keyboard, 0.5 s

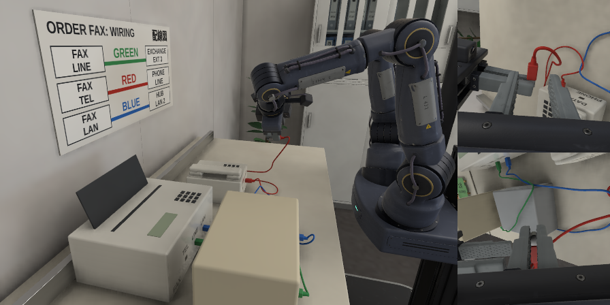R 134 266 893, -27 71 -66, 27 71 65, 7. L 146 239 848, 25 70 67, -14 71 -69, 35. Base. Camera 492, 1 34 94, 100 -2 0

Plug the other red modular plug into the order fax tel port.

R> x7 L> d6 f15 w16 e1 j1 x8
